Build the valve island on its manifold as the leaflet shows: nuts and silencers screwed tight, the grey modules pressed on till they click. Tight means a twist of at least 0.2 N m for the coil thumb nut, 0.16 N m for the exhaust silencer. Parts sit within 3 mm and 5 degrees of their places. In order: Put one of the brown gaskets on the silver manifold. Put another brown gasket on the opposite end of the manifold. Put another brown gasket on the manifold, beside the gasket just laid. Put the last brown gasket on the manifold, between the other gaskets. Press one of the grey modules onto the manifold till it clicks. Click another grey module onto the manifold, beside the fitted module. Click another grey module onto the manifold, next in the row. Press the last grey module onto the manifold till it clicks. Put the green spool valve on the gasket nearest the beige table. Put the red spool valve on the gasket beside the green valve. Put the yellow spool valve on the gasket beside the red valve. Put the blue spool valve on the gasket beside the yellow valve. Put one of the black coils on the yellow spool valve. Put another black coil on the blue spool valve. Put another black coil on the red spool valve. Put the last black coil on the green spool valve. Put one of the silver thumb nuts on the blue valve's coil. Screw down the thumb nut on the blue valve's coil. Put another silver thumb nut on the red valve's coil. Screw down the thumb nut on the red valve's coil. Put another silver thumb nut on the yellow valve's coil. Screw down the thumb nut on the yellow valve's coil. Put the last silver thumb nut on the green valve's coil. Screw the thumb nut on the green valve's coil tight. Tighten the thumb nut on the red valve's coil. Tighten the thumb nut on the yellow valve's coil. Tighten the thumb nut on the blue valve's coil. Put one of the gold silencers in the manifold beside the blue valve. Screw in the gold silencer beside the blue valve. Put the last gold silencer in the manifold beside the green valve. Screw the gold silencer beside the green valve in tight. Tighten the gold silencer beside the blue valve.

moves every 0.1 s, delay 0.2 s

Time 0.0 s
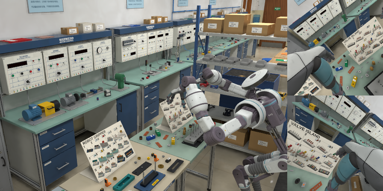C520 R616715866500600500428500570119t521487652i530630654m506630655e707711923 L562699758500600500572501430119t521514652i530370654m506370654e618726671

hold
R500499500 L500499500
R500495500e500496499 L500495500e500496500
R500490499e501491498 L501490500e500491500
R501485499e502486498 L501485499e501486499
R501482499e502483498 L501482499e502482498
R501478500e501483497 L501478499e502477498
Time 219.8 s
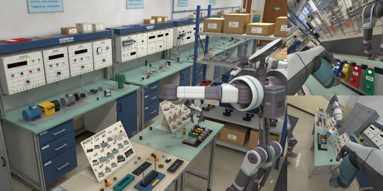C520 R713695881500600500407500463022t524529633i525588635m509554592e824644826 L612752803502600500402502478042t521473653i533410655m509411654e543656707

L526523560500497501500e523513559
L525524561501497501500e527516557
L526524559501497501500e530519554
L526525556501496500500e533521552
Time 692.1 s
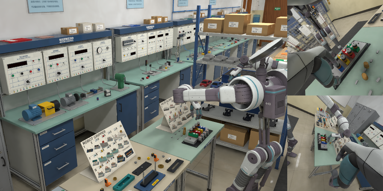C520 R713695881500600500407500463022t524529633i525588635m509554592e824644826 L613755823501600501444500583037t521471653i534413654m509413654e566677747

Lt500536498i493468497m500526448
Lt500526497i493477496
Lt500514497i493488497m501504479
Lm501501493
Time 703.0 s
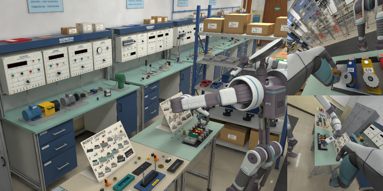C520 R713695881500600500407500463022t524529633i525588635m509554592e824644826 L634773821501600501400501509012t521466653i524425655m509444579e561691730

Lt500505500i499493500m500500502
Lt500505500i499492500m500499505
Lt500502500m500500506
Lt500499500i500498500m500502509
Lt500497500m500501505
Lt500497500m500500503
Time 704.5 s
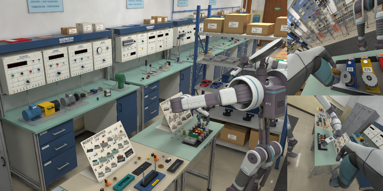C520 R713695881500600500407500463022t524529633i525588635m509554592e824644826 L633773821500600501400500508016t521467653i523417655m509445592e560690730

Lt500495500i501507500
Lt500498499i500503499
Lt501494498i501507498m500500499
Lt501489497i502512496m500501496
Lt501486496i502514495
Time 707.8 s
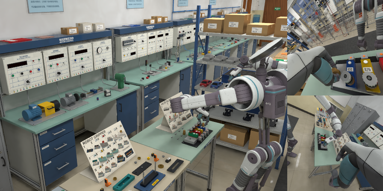C520 R713695881500600500407500463022t524529633i525588635m509554592e824644826 L633773821500600501400500509007t523462653i524424655m509445587e560690730

Lt497484496i504516495m500500501
Lt497483496i504516495
Lt497481496i503517494
L500501501t499481497i503517495
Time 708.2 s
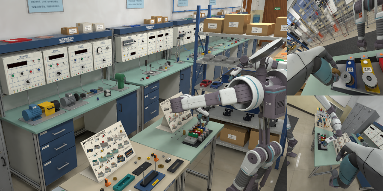C520 R713695881500600500407500463022t524529633i525588635m509554592e824644826 L633773821500600501400500508006t518461653i529425655m509445588e560690730

Lt500481497i502518495
Lt502481497
Lt496496500i503503500
Lt495500500i503499500
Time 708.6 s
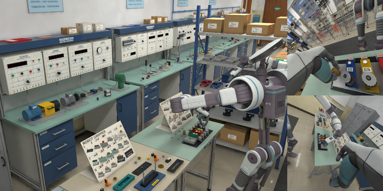C520 R713695881500600500407500463022t524529633i525588635m509554592e824644826 L633773821500600501400500508000t510457653i536430655m509445588e560690730

Lt495501500i504498500
Lt499504499i501496499
Lt506508500i494493500
Lt514510500i487491500
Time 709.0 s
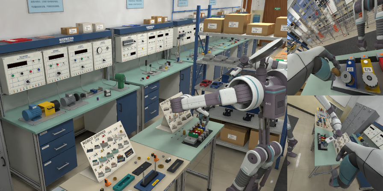C520 R713695881500600500407500463022t524529633i525588635m509554592e824644826 L633773821500600501400500509000t504456653i540429655m509445588e560691730

Lt517508500i485493500
Lt512502499i490499499
Lt506493498i496507498
Lt502485497i501515497
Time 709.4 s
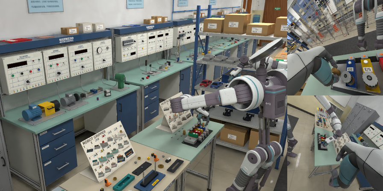C520 R713695881500600500407500463022t524529633i525588635m509554592e824644826 L633773821500600501400500508013t520466653i526420655m509445588e560690730

Lt501483497i502516497
Lt498485497i503516496
Lt497485496
Lt497484496i504516495
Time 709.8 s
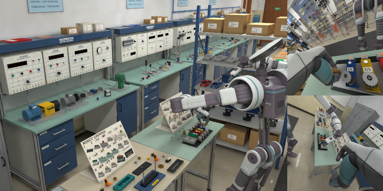C520 R713695881500600500407500463022t524529633i525588635m509554592e824644826 L633773821500600501400500509007t523462653i524424655m509445588e560690730

Lt497483496i505516495
Lt497482496i505517495
Lt498481496i504518495
Lt499481497i502518495
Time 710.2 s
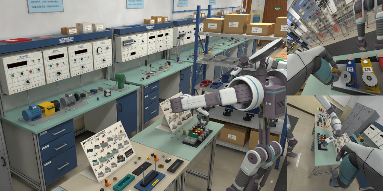C520 R713695881500600500407500463022t524529633i525588635m509554592e824644826 L633773821500600501400500508006t518461653i528425655m509445588e560690730

Lt502481497i500518495
Lt504482497
Lt496499500i503501500
Lt495501500i505498500
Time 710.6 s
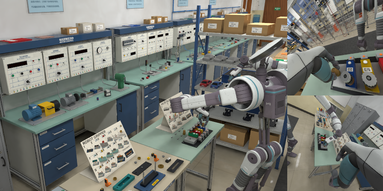C520 R713695881500600500407500463022t524529633i525588635m509554592e824644826 L633773821500600501400500508000t508455653i536431655m509445588e560690730

Lt497503500i503497500
L500501501t503506500i498493500
Lt511509500i490491500
Lt516509500i485492500
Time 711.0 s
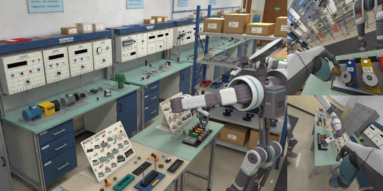C520 R713695881500600500407500463022t524529633i525588635m509554592e824644826 L633773821500600501400500509000t504457653i540429655m509445588e560691730

Lt514505499i487497499
Lt508497499i493504499
Lt504488498i500512498
Lt502484497i502516497
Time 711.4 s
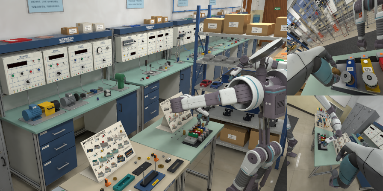C520 R713695881500600500407500463022t524529633i525588635m509554592e824644826 L633773821500600501400500508012t522465653i524421655m509445588e560691730

Lt498485497i503516496
Lt497485496
Li503516495
Lt497484496i504517495
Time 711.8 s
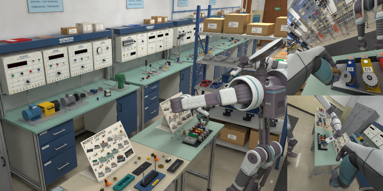C520 R713695881500600500407500463022t524529633i525588635m509554592e824644826 L633773821500600501400500509007t522462653i524424655m509445588e560690730

Lt497483496i505517494
Lt497482496i505518494
Lt499481497
Lt501481497i500518495
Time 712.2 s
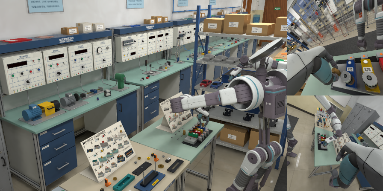C520 R713695881500600500407500463022t524529633i525588635m509554592e824644826 L633773821500600501400500508005t516460653i530425655m509445588e560690730

Li499518495
Lt496498500i504504500
Lt495501500i505500499
Lt496502500i504498499
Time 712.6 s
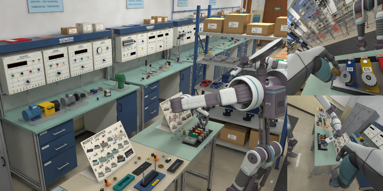C520 R713695881500600500407500463022t524529633i525588635m509554592e824644826 L633773821500600501400500508000t509455653i537430656m509445588e560690730

Lt500505500i499495500
Lt507508500i492492500
Lt515509500i486491500
Lt516507500i486494500
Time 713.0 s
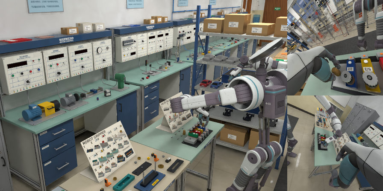C520 R713695881500600500407500463022t524529633i525588635m509554592e824644826 L633773821500600501400500509002t506458653i539427655m509445588e561691730

Lt511501499i491500500
Lt505491498i497509498
Lt502484497i501516497
Lt498484497i503517496
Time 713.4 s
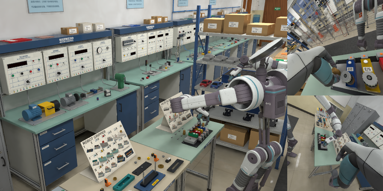C520 R713695881500600500407500463022t524529633i525588635m509554592e824644826 L633773821500600501400500508009t523463652i524422655m509445588e560691730

hold
L500501500t497485496
Lt497484496i504516495
Lt497483496i505517495
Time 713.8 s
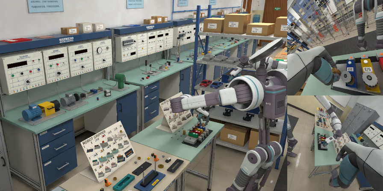C520 R713695881500600500407500463022t524529633i525588635m509554592e824644826 L633773821500600501400500508007t521462653i524424655m509445588e560690730

Lt497482496i505517495
Lt499482497i504518495
Lt501481497i502518495
Lt502482497i499518495
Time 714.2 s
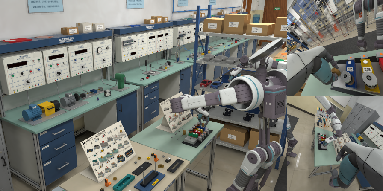C520 R713695881500600500407500463022t524529633i525588635m509554592e824644826 L633773821500600501400500508003t514459653i531426655m509445588e560691730

Lt496497500i502503500
Lt496499500i503501500
Lt495501500i504499499
Lt498503500i502497499
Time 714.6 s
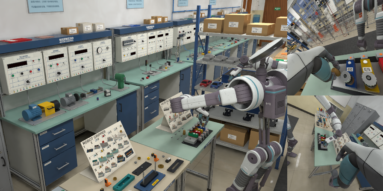C520 R713695881500600500407500463022t524529633i525588635m509554592e824644826 L633773821500600501400500508000t506456653i538430656m509445588e560690730

Lt505507500i496493500
Lt513509500i489491500
Lt516508500i484492500
Lt513504499i489497499
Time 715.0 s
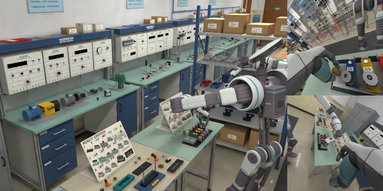C520 R713695881500600500407500463022t524529633i525588635m509554592e824644826 L633773821500600501400500509004t508460653i537425655m509445588e561691730

Lt507495499i495505499
Lt503487497i500514497
Lt502483497i502517497
Lt498485496i503516496
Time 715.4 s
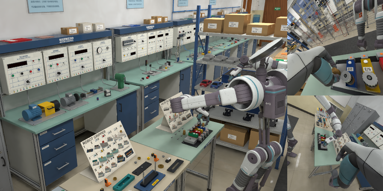C520 R713695881500600500407500463022t524529633i525588635m509554592e824644826 L633773821500600501400500508009t523463653i524422655m509445588e561691730

Lt497485496
Lt497484496i504516495
Lt497483496i504516495
Lt497482496i504517495
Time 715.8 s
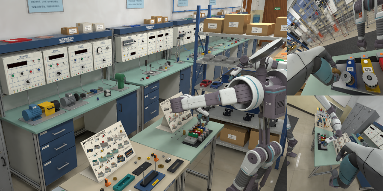C520 R713695881500600500407500463022t524529633i525588635m509554592e824644826 L633773821501600501400500508007t521462653i525424655m509445588e561691730

Lt498482496i503517494
Lt500481497i503518495
L500501501t501481497i501518495
Li499517495
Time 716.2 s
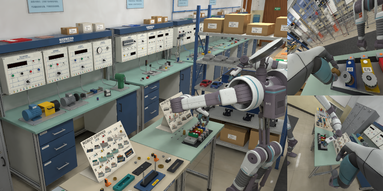C520 R713695881500600500407500463022t524529633i525588635m509554592e824644826 L633773821500600501400500508002t512458653i533427655m509445588e560691730

Lt496498500i503502500
Lt495501500i505499500
Lt496503500i504498500
Lt501506500i498495500
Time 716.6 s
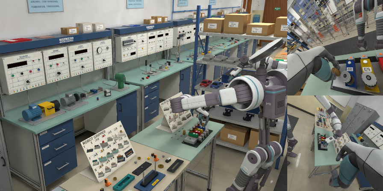C520 R713695881500600500407500463022t524529633i525588635m509554592e824644826 L633773821500600501400500508000t507455653i538430656m509445588e560690730

L500500500t509509500i491492500
Lt515509500i485491500
Lt515506500i486494500
Lt510498499i492502499
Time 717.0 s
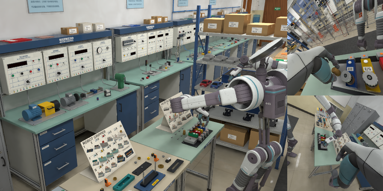C520 R713695881500600500407500463022t524529633i525588635m509554592e824644826 L633773821500600501400500508008t511462653i534423655m509445588e561691730

Lt505489498i499511498
Lt502484496i502517496
Lt498485497i503517496
Lt497485496
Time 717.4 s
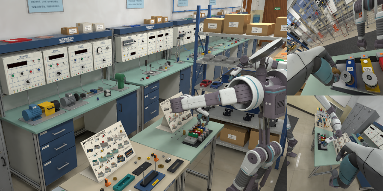C520 R713695881500600500407500463022t524529633i525588635m509554592e824644826 L633773821500600501400500508008t523462653i524423655m509445588e561691730

Li503516495
Lt497484496i504516495
Lt498483496i505517494
Lt498482496i505517494
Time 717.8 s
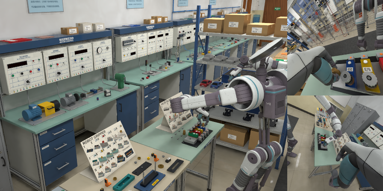C520 R713695881500600500407500463022t524529633i525588635m509554592e824644826 L633773821501600501400500508007t519462653i525424655m509445588e560691730

Lt499481497i503518495
Lt501481497i501518495
Lt502482497i499518495
Lt496497499i503504499
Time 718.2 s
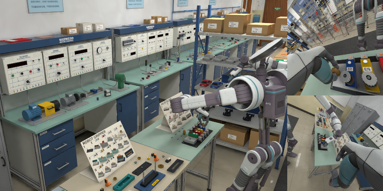C520 R713695881500600500407500463022t524529633i525588635m509554592e824644826 L633773821500600501400500508001t512458653i534427656m509445588e560691730

Lt495500500i504500500
Lt495502500i504498499
Lt499504500i501496499
Lt506507500i494493500
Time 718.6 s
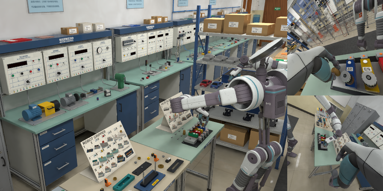C520 R713695881500600500407500463022t524529633i525588635m509554592e824644826 L633773821500600501400500508000t506456653i539430655m509445588e560691730

Lt514509500i487491500
Lt516507500i484493500
Lt512502500i490499500
Lt506493499i496507499
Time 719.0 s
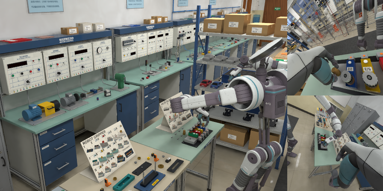C520 R713695881500600500407500463022t524529633i525588635m509554592e824644826 L633773821500600501400500508010t515464653i531421655m509445588e561691730

Lt502486497i501515497
Lt501484496i502517496
Lt498485496i503516496
Lt497485496
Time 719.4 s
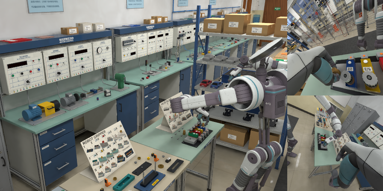C520 R713695881500600500407500463022t524529633i525588635m509554592e824644826 L633773821500600501400500508007t523462653i524424655m509445588e561691730

Lt497484496i504516495
Lt497483496i505516495
Lt498482496i505517495
Lt498481497i504518495
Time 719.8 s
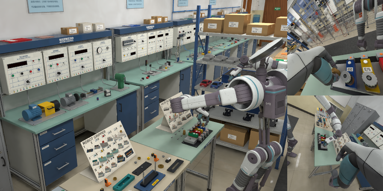C520 R713695881500600500407500463022t524529633i525588635m509554592e824644826 L633773821501600501400501508006t518461653i527425655m509445588e560691730

Lt500481497i502518495
Li500518495
Lt504482497
Lt496499499i503502499
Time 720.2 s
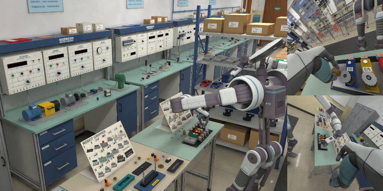C520 R713695881500600500407500463022t524529633i525588635m509554592e824644826 L633773821500600501400500508000t511457653i535428656m509445588e560691730

Lt494501499i504499499
L501502501t496503500i503497500
Lt502506500i497494500
Lt511509500i490491500
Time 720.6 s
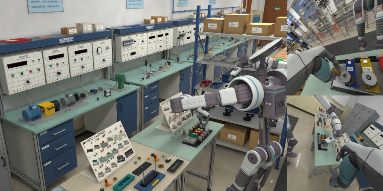C520 R713695881500600500407500463022t524529633i525588635m509554592e824644826 L633773821500600501400500508000t505456653i540430655m509445588e560691730

Lt516508500i485492500
Lt515505500i488496500
Lt509497499i494504499
Lt504488498i500512498
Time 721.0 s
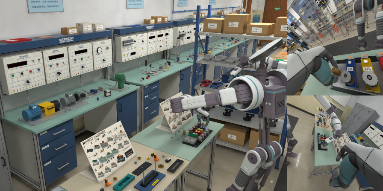C520 R713695881500600500407500463022t524529633i525588635m509554592e824644826 L633773821500600501400500508012t518465653i527420655m509445588e561691730

Lt502483496i502517496
Lt497485497i502516496
hold
Lt496485496i503516495
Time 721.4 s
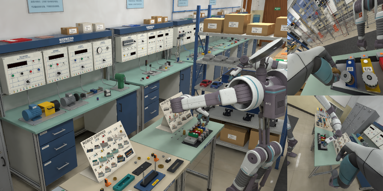C520 R713695881500600500407500463022t524529633i525588635m509554592e824644826 L633773821500600501400500508007t523462653i524424655m509445588e561691730

Lt497484496i505516495
Lt497483496i505517495
Lt498482497i505517495
Lt499481497i503518495
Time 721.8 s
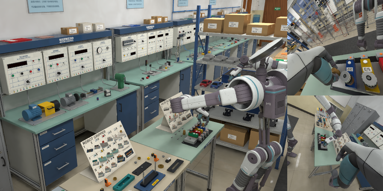C520 R713695881500600500407500463022t524529633i525588635m509554592e824644826 L633773821500600501400500508006t518461653i528425655m509445588e561691730

Lt500481497i501518495
Lt502482497i498518495
Lt496497499i503503499
Lt495500499i504500499
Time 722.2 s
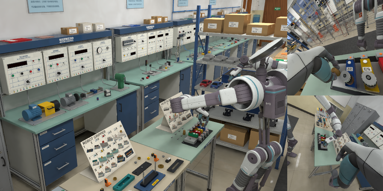C520 R713695881500600500407500463022t524529633i525588635m509554592e824644826 L633773821500600501400500508000t510456653i536429656m509445588e560691730

Lt495502500i504498500
Lt500505500i500495500
Lt508508500i493492500
Lt515509500i486491500
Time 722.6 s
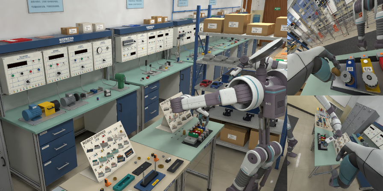C520 R713696881500600500407500463022t524529633i525588635m509554592e824644826 L633773821500600501400500509000t504457653i540429655m509445588e561691730

Lt516507500i485494500
Lt511501499i491500499
Lt505491498i497509498
Lt502484497i502516497
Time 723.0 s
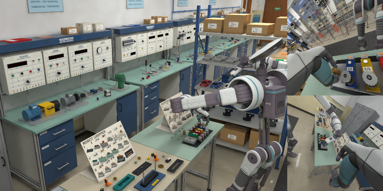C520 R713695881500600500407500463022t524529633i525588635m509554592e824644826 L633773821500600501400500508013t521466653i525420655m509445588e561691730

Lt498484497i503517496
hold
Lt497485496
Lt497484496i503516495
